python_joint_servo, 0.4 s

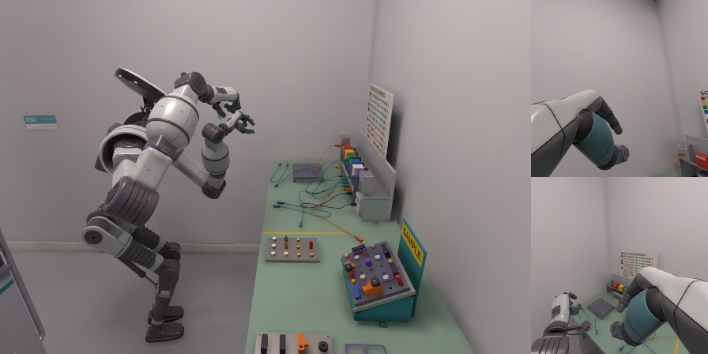R joints 113 80 -34 133 105 -65 61, 495 -205 524, 11 62 -78, 96 15 25, 9, tips 21 37 153, 23 79 155, 9 54 92. L joints 68 1 -41 135 -72 -109 50, 627 115 370, 78 35 -51, -15 -69 -70, 12, tips 21 -35 153, 23 -81 155, 9 -54 93. Torso joints 392. Base. Camera 430 -1510 786, 15 91 -40, 98 -17 -4
right.servo_j([1.976, 1.402, -0.601, 2.323, 1.834, -1.143, 1.060])
right.gripper.move(0.009)
right.move_thumb(0.021, 0.037, 0.153)
right.move_index(0.023, 0.079, 0.155)
right.move_middle(0.009, 0.054, 0.092)
left.servo_j([1.192, 0.014, -0.713, 2.356, -1.254, -1.897, 0.875])
left.gripper.move(0.012)
left.move_thumb(0.021, -0.035, 0.153)
left.move_index(0.023, -0.081, 0.155)
left.move_middle(0.009, -0.054, 0.093)
torso.move(0.392)
base.move(0.000, 0.000, 0.000)

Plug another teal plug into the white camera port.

right.servo_j([1.980, 1.395, -0.602, 2.324, 1.829, -1.147, 1.067])
right.move_thumb(0.021, 0.036, 0.153)
left.servo_j([1.191, 0.016, -0.709, 2.358, -1.251, -1.896, 0.876])
left.move_thumb(0.021, -0.034, 0.153)
left.move_index(0.023, -0.082, 0.155)
base.move(-0.016, -0.061, -0.048)
